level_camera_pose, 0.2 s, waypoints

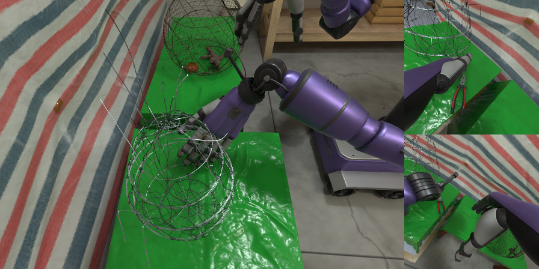R 223 410 785, 0 100 0, -100 0 7, 168, tips 26 -18 216, 37 182 218, 7 183 219, -22 184 213, -49 181 180. L -34 652 630, -42 67 61, 47 -41 78, 51, tips 97 -182 130, 47 -251 169, 8 -268 179, -31 -254 170, -70 -215 149. Camera 762, -4 77 64, 100 5 0
R556602446500600500400500507168t500500500i500500500m500500500r500500500l500500500 L492663407458567561547459578051t500500500i500500500m500500500r500500500l500500500

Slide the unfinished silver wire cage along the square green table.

L492663404457567560548460578052m500499499
